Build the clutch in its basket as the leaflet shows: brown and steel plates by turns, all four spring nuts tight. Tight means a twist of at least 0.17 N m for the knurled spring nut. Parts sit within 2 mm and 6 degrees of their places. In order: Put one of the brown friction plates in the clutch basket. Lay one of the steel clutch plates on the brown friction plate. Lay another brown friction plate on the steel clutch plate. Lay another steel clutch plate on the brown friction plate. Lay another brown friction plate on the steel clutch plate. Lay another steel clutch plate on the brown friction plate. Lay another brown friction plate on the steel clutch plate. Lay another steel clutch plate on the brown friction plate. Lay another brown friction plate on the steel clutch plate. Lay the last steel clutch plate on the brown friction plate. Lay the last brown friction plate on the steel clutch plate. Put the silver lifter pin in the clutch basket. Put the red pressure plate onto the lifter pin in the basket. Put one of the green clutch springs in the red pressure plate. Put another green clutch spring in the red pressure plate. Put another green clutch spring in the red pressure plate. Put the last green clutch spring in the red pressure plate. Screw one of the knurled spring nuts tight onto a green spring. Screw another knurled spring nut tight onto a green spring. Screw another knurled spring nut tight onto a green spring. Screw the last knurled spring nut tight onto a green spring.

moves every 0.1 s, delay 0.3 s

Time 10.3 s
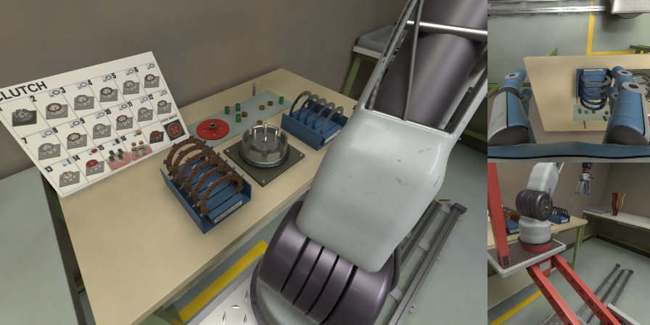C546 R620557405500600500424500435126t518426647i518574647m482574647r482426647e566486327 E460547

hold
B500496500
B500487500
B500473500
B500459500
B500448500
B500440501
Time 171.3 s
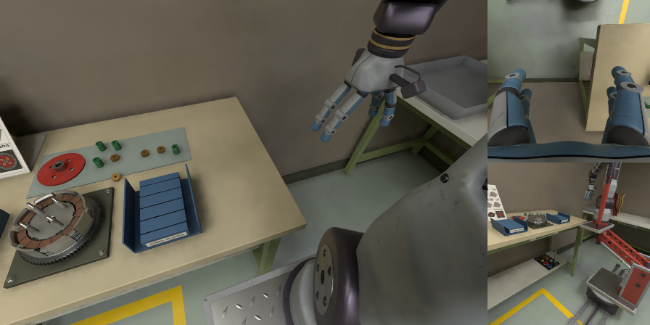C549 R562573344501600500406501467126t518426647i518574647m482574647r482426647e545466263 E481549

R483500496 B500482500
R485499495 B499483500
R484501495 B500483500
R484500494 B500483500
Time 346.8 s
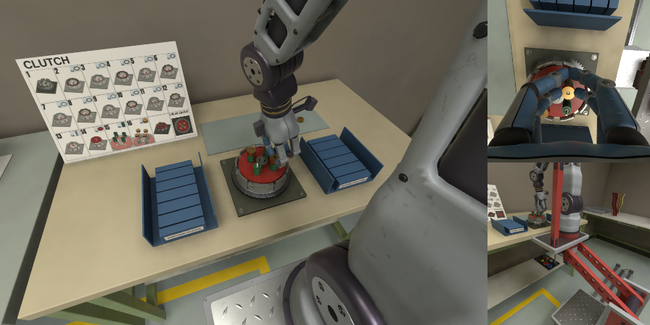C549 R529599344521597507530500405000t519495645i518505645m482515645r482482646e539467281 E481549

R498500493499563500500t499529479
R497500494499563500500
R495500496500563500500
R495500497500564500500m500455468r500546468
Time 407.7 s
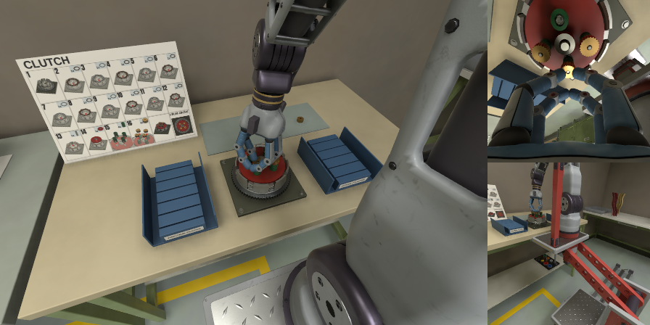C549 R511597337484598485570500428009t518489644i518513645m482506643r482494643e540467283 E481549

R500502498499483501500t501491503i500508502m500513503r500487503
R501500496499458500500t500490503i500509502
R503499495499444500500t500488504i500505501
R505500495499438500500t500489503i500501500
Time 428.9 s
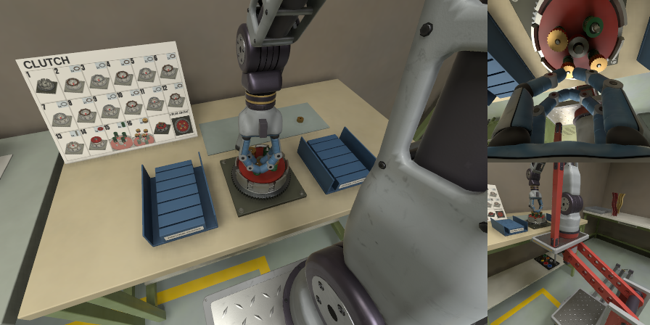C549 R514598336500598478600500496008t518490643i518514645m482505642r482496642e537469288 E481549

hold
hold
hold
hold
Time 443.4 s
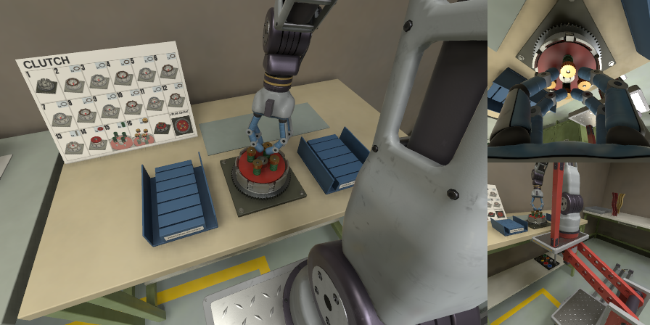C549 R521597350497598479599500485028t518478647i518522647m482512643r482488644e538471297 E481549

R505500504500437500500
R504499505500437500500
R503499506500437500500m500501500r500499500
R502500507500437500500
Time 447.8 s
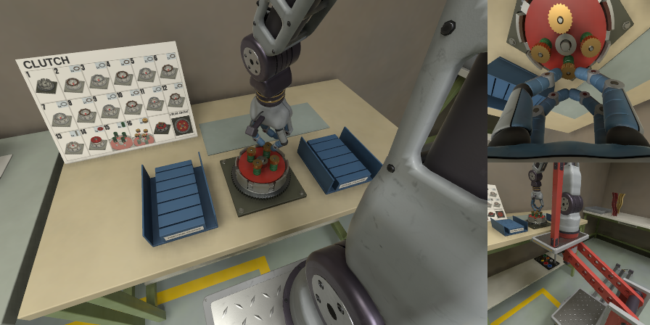C549 R524598358515598516426500567018t518483647i518517646m482506643r482495643e537468287 E481549

R500501493500563500500
R499501493500563500500
R497501494500564500500
R496501494500564500500t500515494i500479491m500492496r500508496
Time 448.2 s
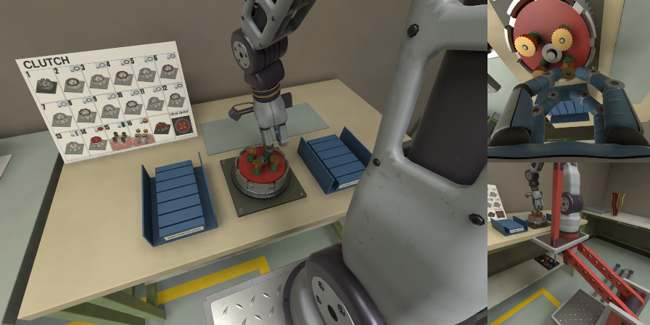C549 R525598355522598502493500600018t519483647i518517646m482506643r482495643e535470292 E481549

R494501495500563500500i499480492
R493500496500563500500t500514494i499481492m500493497r500507496
R493500498500563500500i499481492
R493500499500563500500
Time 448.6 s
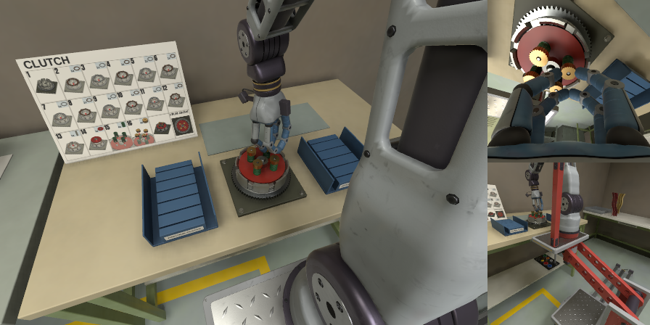C549 R524598351513598483580500561018t518483647i518517646m482506643r482494643e535471298 E481549

R493500501500563500500t501515494i499479491m500492496r500509496
R494500503500563500500t501516494i499478491m500491496
R495500504500563500500i499478490m500490495r500510495
R496499505500563500500t500514495i499481492m500492496r500509496
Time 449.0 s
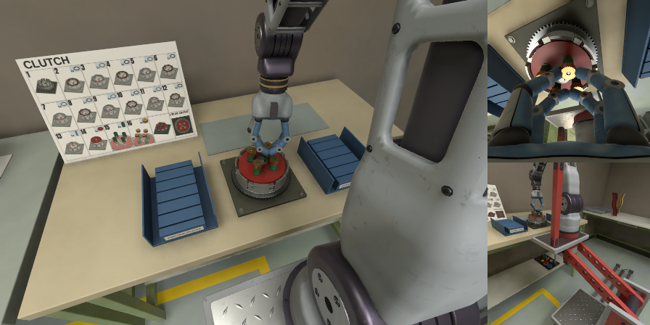C549 R520598350495598479597500478018t518483647i518517646m482506643r482494643e538471298 E481549

R497500505500555500500t500506498i500492498m500497499r500504499
R498500504500544500500t500500499i500501500m500501500r500499500
R499499501500516500500
R500498498500486500500t500500499i500501500m500501500
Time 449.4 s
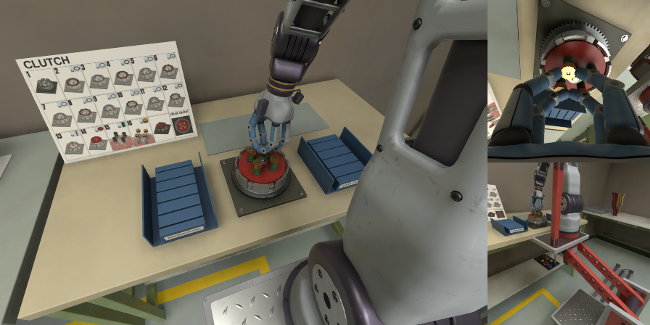C549 R518598352482598488554500416018t519483647i518517646m482506643r482494643e540470294 E481549

R502498496500459500500t500501500i500501500m500501500r500499500
R504497495500445500500t500499500i500503500m500502500r500498500
R505498495500438500500t500497500i500504500m500503500r500497500
R506499495500437500500i500503500r500497500
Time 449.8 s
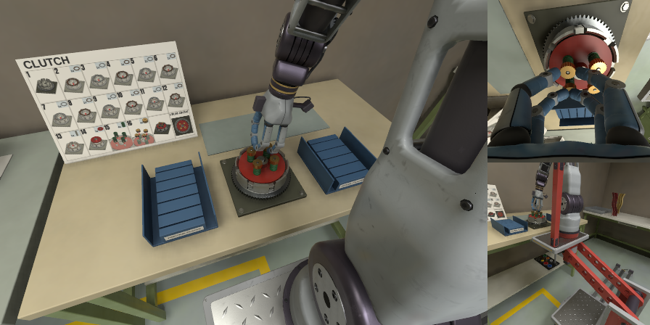C549 R517598353479598492536500407022t519481647i518519647m482508643r482493643e541470293 E481549

R506500497500437500500t500499500i500501500m500507502r500493502
R507500499500437500500i500499500m500508503r500492503
R507500501500437500500t500501500m500508503r500492503
R507500502500437500500m500506502r500494502
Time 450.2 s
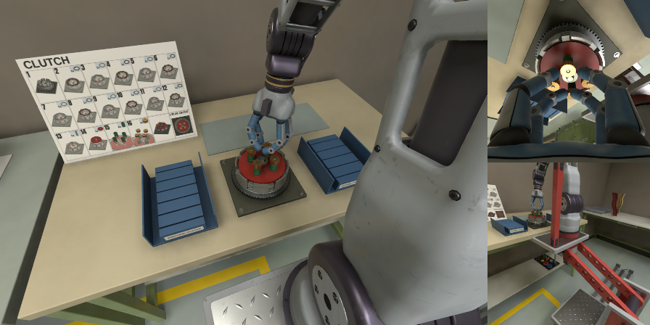C549 R520597351490598480590500456028t519478647i518522647m482510643r482490643e539471296 E481549

R506500503500437500500
R505500504500437500500
R504500506500437500500
R503500506500437500500m500501500r500499500
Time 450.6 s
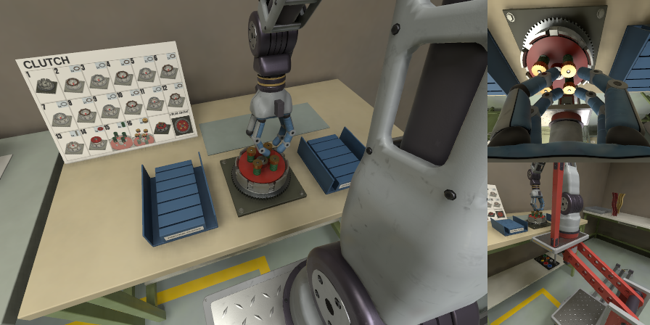C549 R523597351511598481586500551026t519479647i518521647m482519646r482481646e535471297 E481549

R502500507500437500500
R501500507500437500500
R499500507500438500500
R497500506501438500500
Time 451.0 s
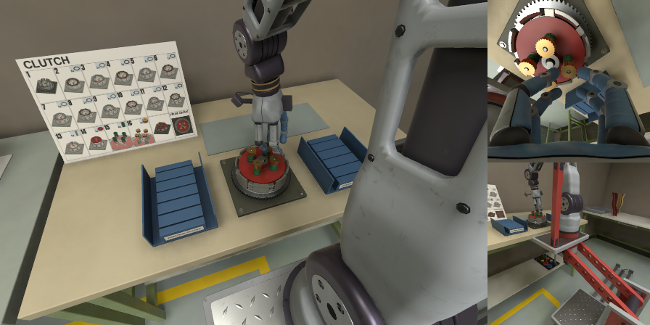C549 R525597354522598497515500599026t519479647i518521647m482520647r482480647e535470292 E481549

R496500506501441500500
R496500504500445500500
R496500503500450500500
R495500502500455500500
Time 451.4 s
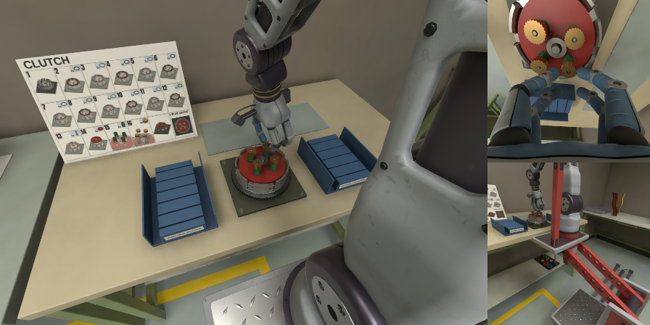C549 R525597357518598513443500582026t519479647i518521647m482521647r482480647e537468287 E481549

R495500501500458500500
R495500501500459500500
R495499500500459500500
R495500499500459500500
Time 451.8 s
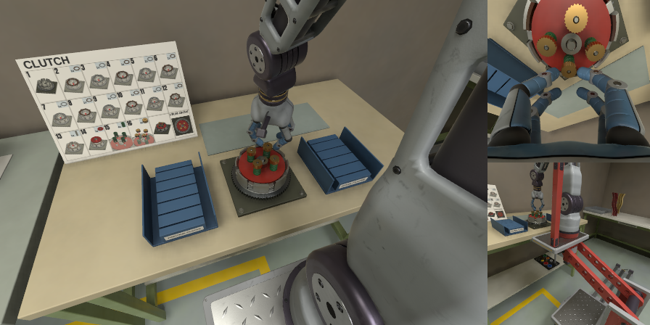C549 R522597358504598522402500518026t519479647i518521647m482521647r482480647e540467283 E481549

R495500498500459500500
R496501498500458500500
R496501497500457500500
R497502497500458500500t500503500i500498500m500498500r500502500
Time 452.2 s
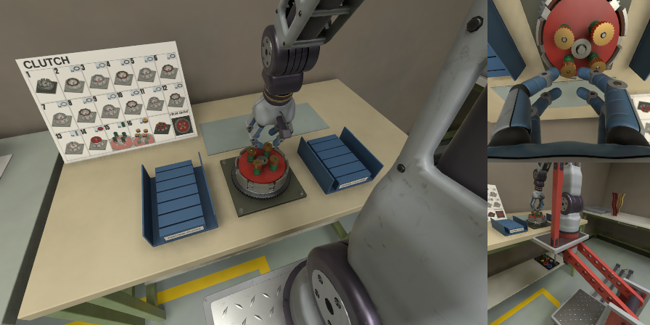C549 R520597358491598520407500462026t519479647i518521647m482521647r482480647e541467283 E481549

R497503496500459500500t500506500i500495500m500495500r500505500
R498503496500464500500
R499502497500478500500t500501499i500495500m500495500r500505500
Rt500510496i500488496m500489496r500511496
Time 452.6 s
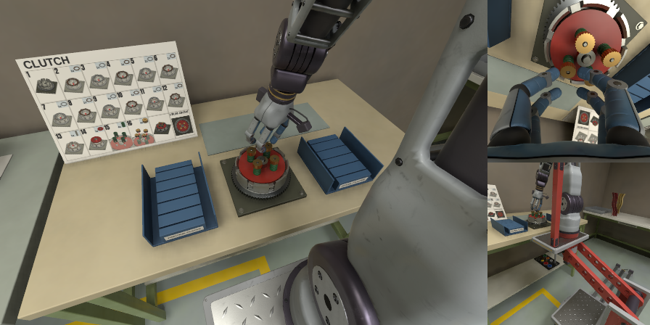C549 R518598357482598512443500418024t519480647i518520647m482520647r482480647e541468286 E481549

Rt500522489i500472485m500474486r500526486
R500500500500500500500t500531484i500461476m500465477r500535477
R500500500t500527486i500465480m500476485r500524485
R501500501500509500500i500466481m500478488r500522488
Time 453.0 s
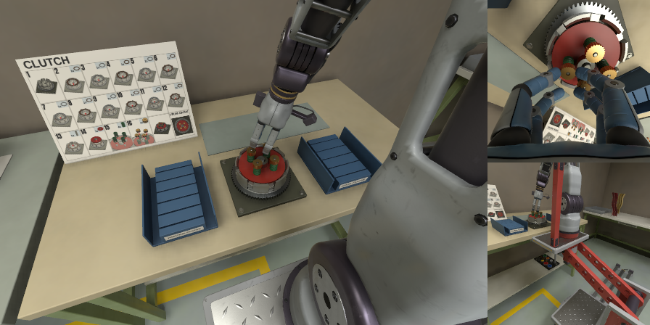C549 R518599356479598507467500406019t519482647i518517647m482511645r482489645e541468288 E481549

R501500502500523500500t499526487m500479488r500521488
R502500503500535500500
R503500503500540500500t500525488i500466482m500479488
R503500503500542500500
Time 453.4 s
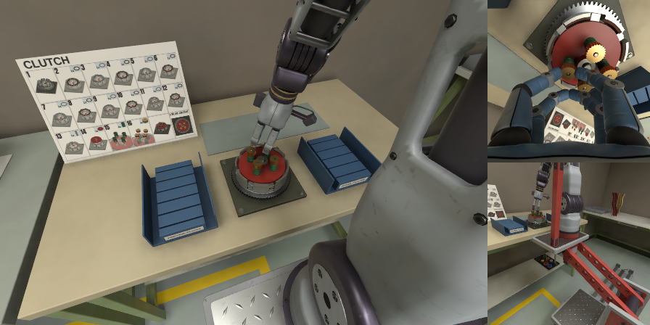C549 R518599356480598509459500409017t519483646i518516646m482505642r482495642e541468287 E481549

R504499503500541500500i500468483m500480489r500520489
R504500502500541500500
R505500502500540500500t500524489m500481489r500519489
R505500501500540500500i500468483
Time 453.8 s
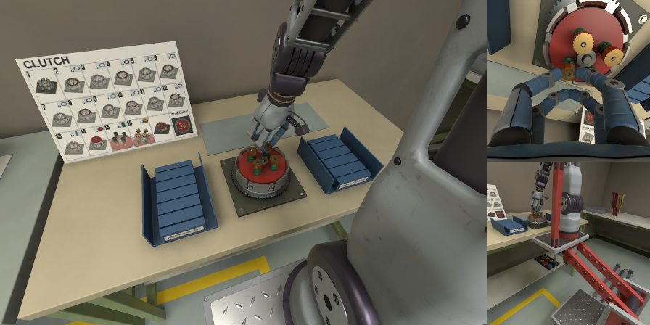C549 R519599357486598517422500438017t518483646i518516646m482505642r482495642e541468285 E481549

R505499500500541500500t500523490i500469484m500482490
R505499499500541500500t500522490r500518490
R505500499500542500500
R505500498500546500500t500521490i500470485m500484491r500516491
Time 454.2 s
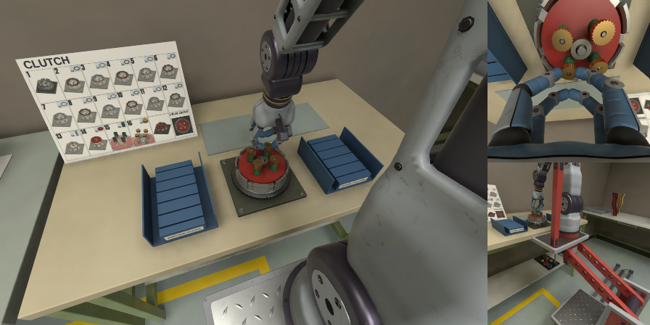C549 R521599358497598522401500488017t518484646i518517646m482505642r482495642e540467284 E481549

R505500497500550500500t500520491i500471486m500485492r500515492
R505500496500555500500i500472486m500486492
R504500495500560500500t500519492m500486493
R503500494500563500500
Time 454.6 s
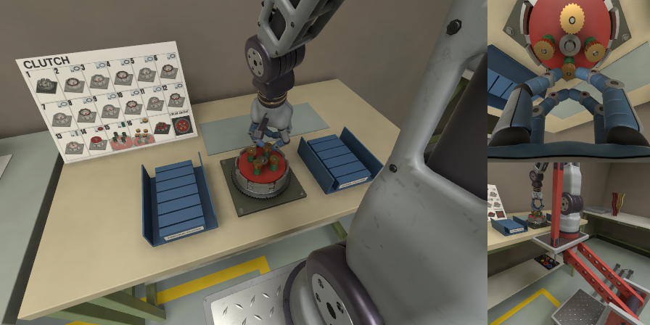C549 R524599358511598519415500553017t518484646i518517646m482505642r482495642e537468286 E481549

R501500493500563500500i499473487r500514493
R500501493500563500500i499473487m500487493r500513493
R499501493500563500500t501519492i499474488
R497501494500564500500t501518492i499474488
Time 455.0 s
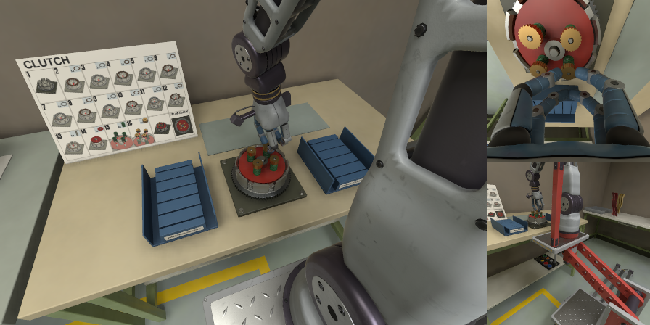C549 R525599355522598504482500598018t518483647i518517646m482505642r482495642e535470292 E481549

R496501494500564500500i499475488m500488494r500512494
R494501496500563500500
R493501497500563500500
R493501498500563500500
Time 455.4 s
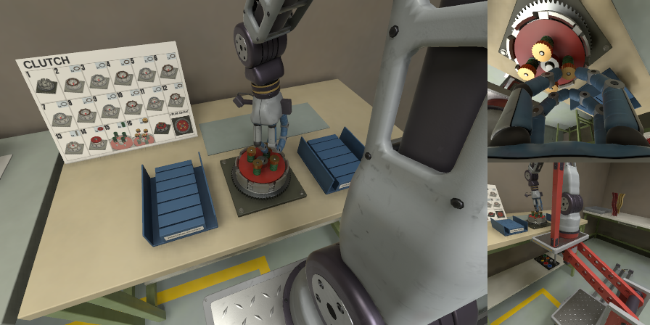C549 R524599352517598486564499576018t519483647i518517646m482505642r482495642e535471297 E481549

R493500499500563500500
R493500501500563501500
R493500502500563500500
R494500504500563500500
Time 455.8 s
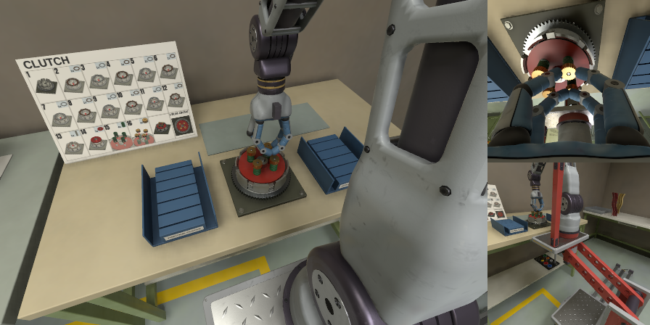C549 R521599350500598478600499499018t519484646i518517646m482506642r482495642e537471298 E481549

R495500505500563500500t500515494i499478491m500489495r500511495
R497500504500555500500t500507498i500490497m500495498r500505498
R498500504500544500500t500499500i500500501m500501500r500500499
R500499501500516500500i500501500r500499500
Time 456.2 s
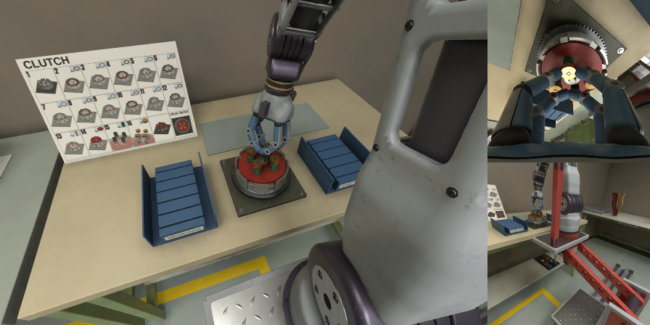C549 R518599352485598484571500430018t519484646i518517646m482506642r482495642e540471296 E481549

R501499498500486500500
R502498495500459500500t500501499i500501499m500501500r500499500
R503497494500445500500t500499500i500502500m500502500r500498500
R504498494500438500500t500498499i500504500m500503500r500497500
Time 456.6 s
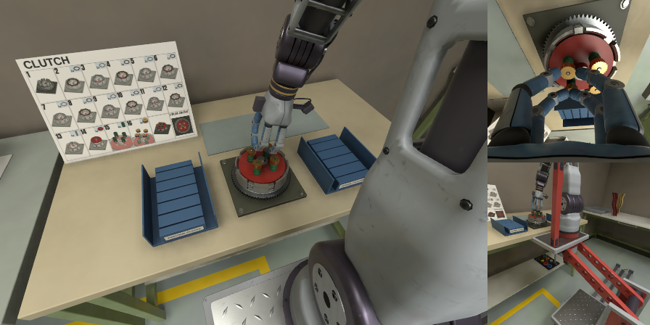C549 R517599353479598494524500403022t519481647i518518647m482507643r482493643e541469292 E481549

R506499496500437500500i500503500m500502500r500498500
R507500498500437500500i500501500m500505501r500495501
R507500499500437500500t499500500i500499500m500508502r500492502
R507500500500437500500m500508503r500491503
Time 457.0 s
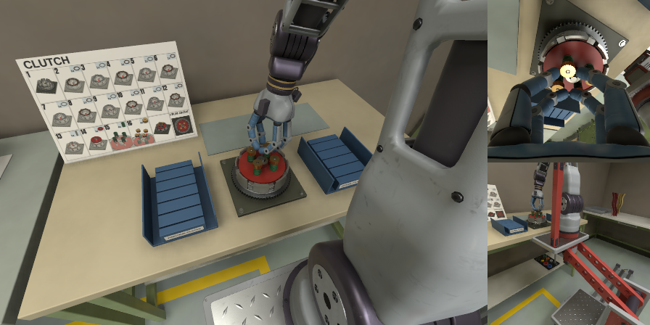C549 R519598351488598482584500446026t519479647i518521647m482509643r482491643e539471296 E481549

R507499501500437500500m500507502
R507499503500437500500m500504502r500495502
R505499504500437499500m500503501
R504500506500437499500
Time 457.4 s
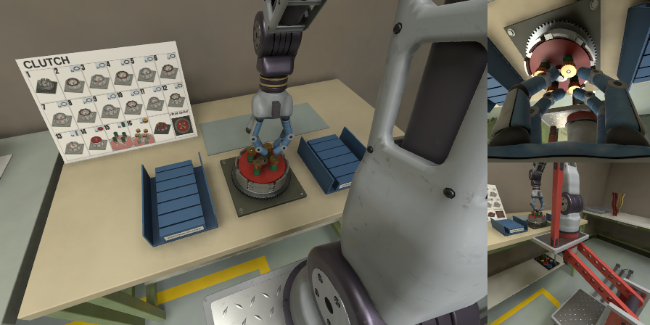C549 R523598350507598479595500531026t518479646i518521647m482517645r482483645e536471297 E481549

R503500507500437500500
R502500507500437500500
R500500507500437500500
R498500507500437500500
